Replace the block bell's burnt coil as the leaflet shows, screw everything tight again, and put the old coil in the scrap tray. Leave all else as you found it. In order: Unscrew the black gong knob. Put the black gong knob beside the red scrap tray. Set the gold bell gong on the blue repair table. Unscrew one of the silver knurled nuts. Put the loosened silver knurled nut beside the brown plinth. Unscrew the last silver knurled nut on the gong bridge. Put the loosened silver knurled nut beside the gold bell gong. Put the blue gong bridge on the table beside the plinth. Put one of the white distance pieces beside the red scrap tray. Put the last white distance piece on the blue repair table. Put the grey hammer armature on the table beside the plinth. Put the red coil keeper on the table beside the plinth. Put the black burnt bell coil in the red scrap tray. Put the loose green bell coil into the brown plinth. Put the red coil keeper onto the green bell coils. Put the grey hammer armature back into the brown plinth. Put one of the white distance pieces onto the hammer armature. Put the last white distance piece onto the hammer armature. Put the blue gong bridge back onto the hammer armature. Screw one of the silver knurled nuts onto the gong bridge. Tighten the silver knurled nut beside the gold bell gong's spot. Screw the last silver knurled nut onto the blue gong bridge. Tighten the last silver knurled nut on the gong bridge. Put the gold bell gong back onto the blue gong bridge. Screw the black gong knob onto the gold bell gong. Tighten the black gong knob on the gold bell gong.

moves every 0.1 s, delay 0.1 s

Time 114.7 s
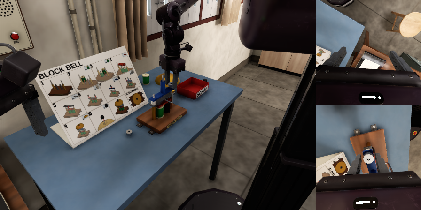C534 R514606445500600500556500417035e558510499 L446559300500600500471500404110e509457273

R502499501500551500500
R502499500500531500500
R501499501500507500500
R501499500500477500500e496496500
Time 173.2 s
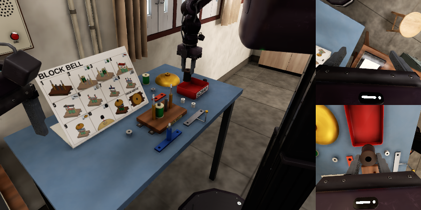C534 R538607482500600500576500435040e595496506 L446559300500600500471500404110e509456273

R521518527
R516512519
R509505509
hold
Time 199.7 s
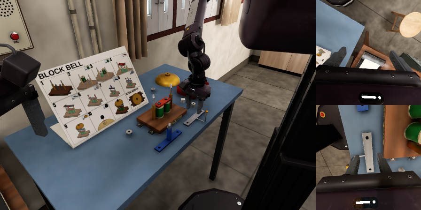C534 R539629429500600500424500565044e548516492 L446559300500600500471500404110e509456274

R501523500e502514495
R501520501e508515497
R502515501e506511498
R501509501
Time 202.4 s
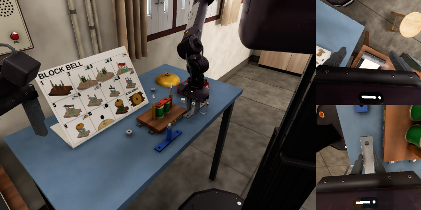C534 R537628429500600500424500564025e550518492 L446559300500600500471500404110e509456274

R470462504
R465467504
R463469503
R462469503
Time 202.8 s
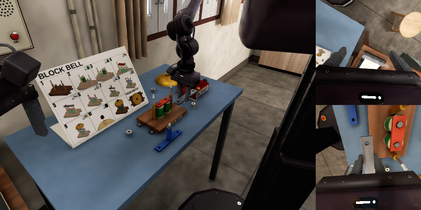C534 R525612431500600500424500565025e546509493 L446559300500600500471500404110e509456274

R462469502500501500500e484481494
R464472501e484482493
R472482501
R481494501
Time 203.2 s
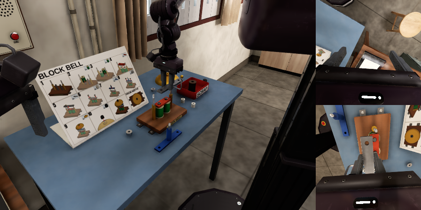C534 R508599431500600500424500565025e540502491 L446559300500600500471500404110e509456273

R491506501
R497513501
R501510501
hold
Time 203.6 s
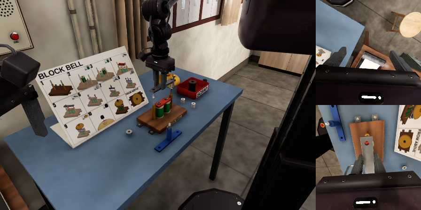C534 R502601431500600500424500565025e537502489 L446559300500600500471500404110e509456273

hold
hold
R501501500
R501503500
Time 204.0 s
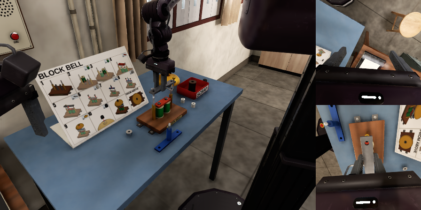C534 R502602431500600500424500565025e537503489 L446559300500600500471500404110e509456273

R502504500
R501504500
R501504500
R502504501
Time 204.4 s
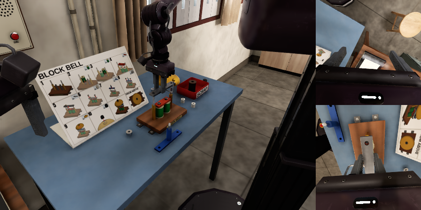C534 R502604431500600500424500565025e537504488 L446559300500600500471500404110e509456273

R502502501
hold
hold
R501508500
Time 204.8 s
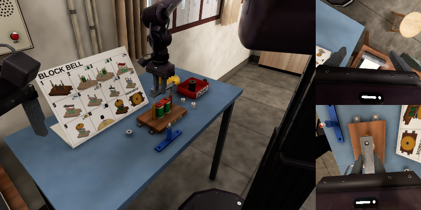C534 R502605431500600500424500565025e537504488 L446559300500600500471500404110e509456273

R501517500
R501521501
R502521501
R502517501
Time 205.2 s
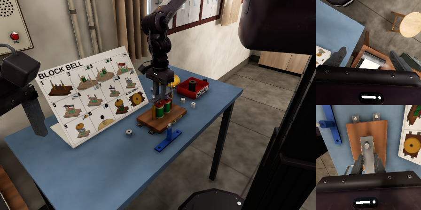C534 R502613431500600500424500565025e536508487 L446559300500600500471500404110e509456273

R502512500500499500515
R502505500
hold
hold
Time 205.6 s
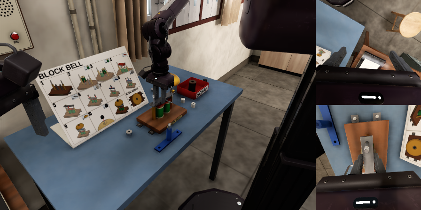C534 R502617431500600500424500565034e536510485 L446559300500600500471500404110e509456273

hold
hold
hold
hold
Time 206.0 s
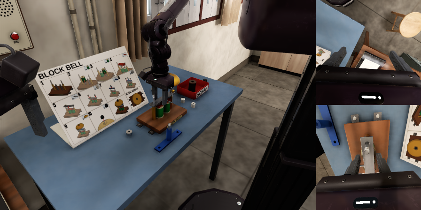C534 R502618431501600500424500564040e536511485 L446559300500600500471500404110e509456273

hold
hold
R500486501
R501471500500500500497
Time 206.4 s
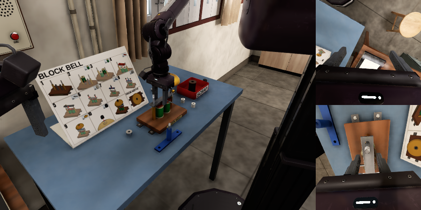C534 R502617431501600500424500564040e536511485 L446559300500600500471500404110e509456273

R502465501500501501507
R505465502
R511465506
R518468511
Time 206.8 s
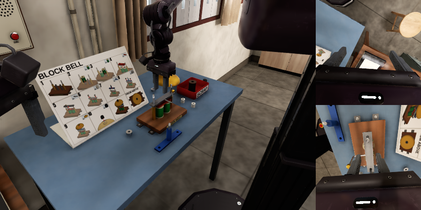C534 R503602431499600500424499565037e538504489 L446559300500600500471500404110e509456273

R529482519e524486519
R540499524
R544513526
R545521526
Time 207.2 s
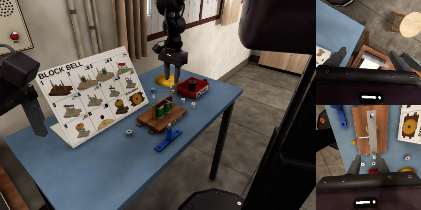C534 R517597440499600500424499565037e549499497 L446559300500600500471500404110e509456273

R542525524
R540529522
R536534520
R531539519
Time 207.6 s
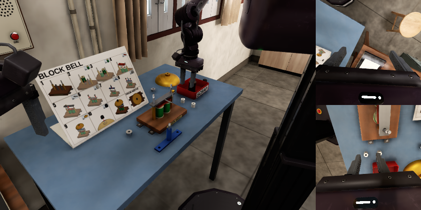C534 R535609450500600500424500565037e568502504 L446559300500600500471500404110e509456273

R524544515
R518545510
R510537504e491513496
R503526501
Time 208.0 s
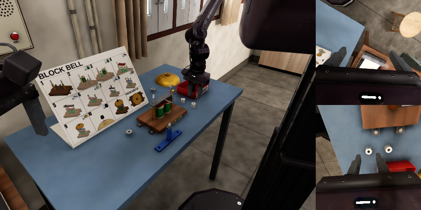C534 R544628456500600501424500565037e575507505 L446559300500600500471500404110e509456274

R501513499
R502503499
hold
hold
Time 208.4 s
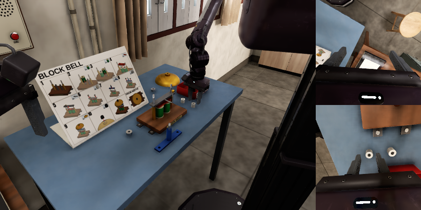C534 R544633456500600500424500565037e572510503 L446559300500600500471500404110e509456274

R500507500
R499515500
R499514500
R500509500
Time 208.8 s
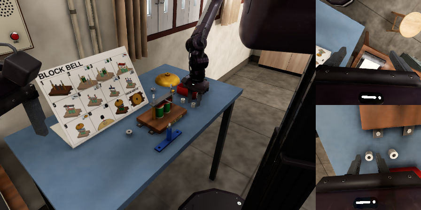C534 R544637456500600500424500565037e570512502 L446559300500600500471500404110e509456274

R501505500
hold
hold
R501499500500499500473
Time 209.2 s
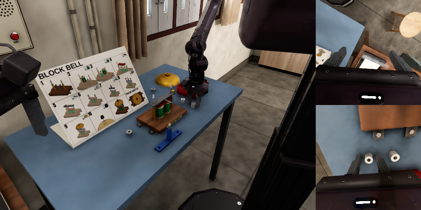C534 R544639456500600500424500565037e569514502 L446559300500600500471500404110e509456274

hold
hold
hold
hold
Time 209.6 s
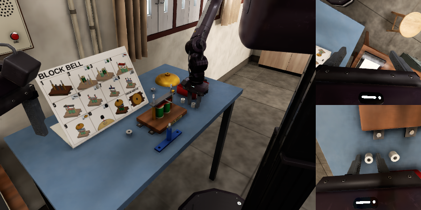C534 R544639456500600500424500564029e569513502 L446559300500600500471500404110e509456274

hold
R501499501
R501494501
R500489500
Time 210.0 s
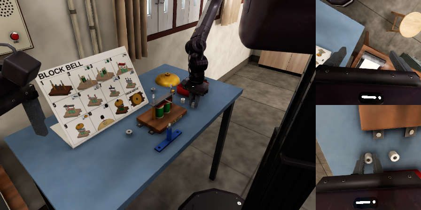C534 R544638456500600500424500564018e569513502 L446559300500600500471500404110e509456274

R500487500
R501489501
R501494501
hold
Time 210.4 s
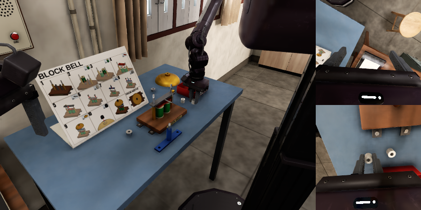C534 R543634456500600500424500564018e571511503 L446559300500600500471500404110e509456274

hold
R499482500
R496463499
R489454496
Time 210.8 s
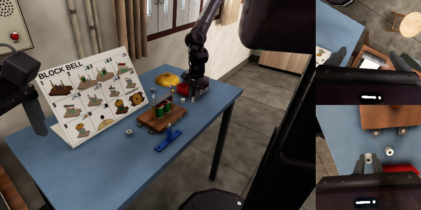C534 R543628456500600500424500564018e573509504 L446559300500600500471500404110e509456274

R482453492
R474454490e482487499
R468457488e472487497
R463461486e465490493
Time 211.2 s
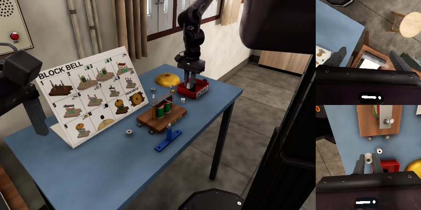C534 R533608452499600500424499564018e573502505 L446559300500600500471500404110e509456274

R460467485e461491490
R466478487e465493489
R475489490
R486505495
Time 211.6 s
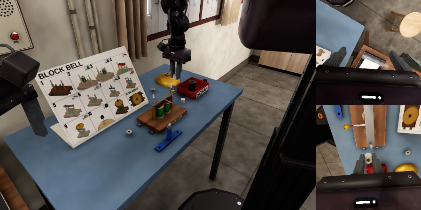C534 R517596446500600500424500564018e558498502 L446559300500600500471500404110e509456274

R495515499
R501512501
hold
R501500501
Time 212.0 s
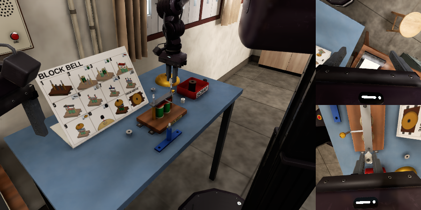C534 R515600446500600500423500564018e554500500 L446559300500600500471500404110e509456273

hold
hold
R501501501
R501503501
R501503501
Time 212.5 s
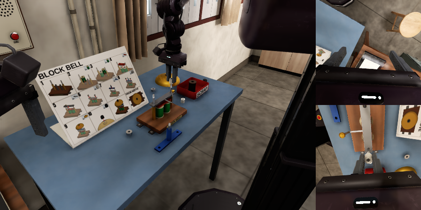C534 R515600446500600500424500564018e554500500 L446559300500600500471500404110e509456273

R501503501
R501504500
R502505500
R501506500
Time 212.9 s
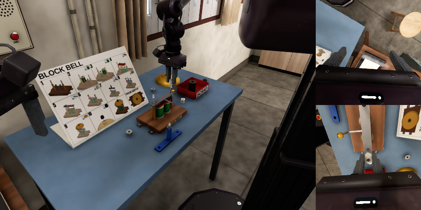C534 R515602446500600500424500564018e554500500 L446559300500600500471500404110e509456273

R501508500
R501509500
hold
hold
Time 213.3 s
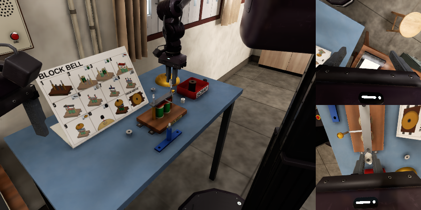C534 R515602446500600501423499564018e554500499 L447559300500600500471500404110e509456274

R502505500
R502501500
R501500499
R501499498
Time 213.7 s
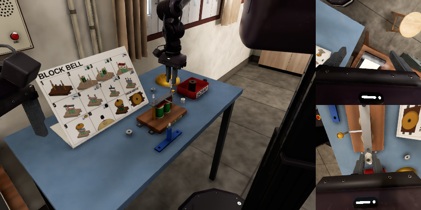C534 R515602446500600500423500564018e554501500 L446559300500600500471500404110e509456274

R502499499
R503500500
R502502501
R501504501
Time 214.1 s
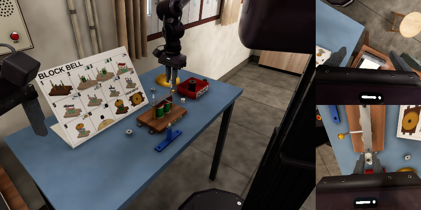C534 R515602445500600500423500564018e554501499 L446559300500600500471500404110e509456273

R501506501
R500505501
hold
R502500500
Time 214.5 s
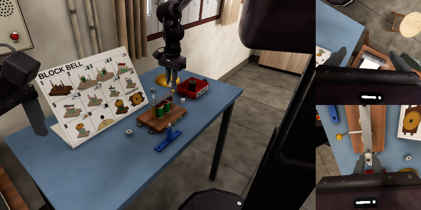C534 R514604446500600500424500564018e553502499 L446559300500600500471500404110e509456273

hold
hold
R501507500
R502515500
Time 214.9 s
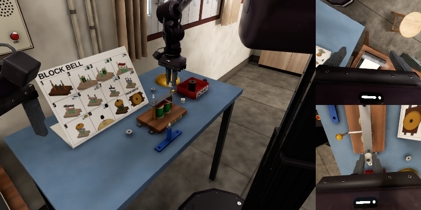C534 R515604446500600500424500564018e553502499 L446559300500600500471500404110e509456273

R502517500
R502516501
R502514501
R501510501500500500516
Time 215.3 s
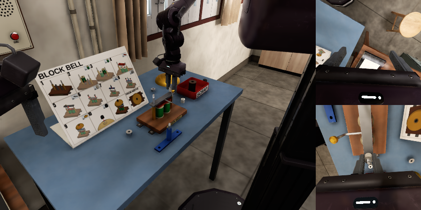C534 R515611445500600500424500564018e552505498 L446559300500600500471500404110e509456273

R501505500
hold
hold
R500500501
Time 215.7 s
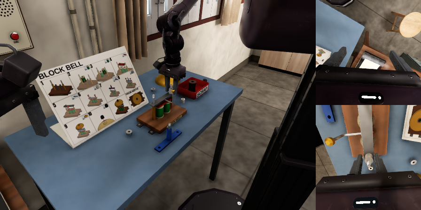C534 R515614445500600500424500564034e552506497 L446559300500600500471500404110e509456273

hold
hold
hold
hold
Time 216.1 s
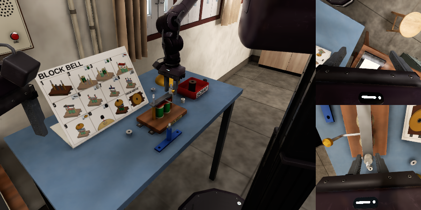C534 R514614446500600500424500564034e552506497 L446559300500600500471500404110e509456273

R501485501
R501471501500501500503
R501467501500502500500e503484505
R503472502500504500500e504485505
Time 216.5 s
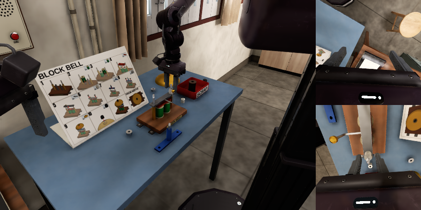C534 R514608446500600500424500565034e553504499 L446559300500600500471500404110e509456273

R508486508500508500500
R513502514500511500500
R518520521500513500500
R521532526499514500500
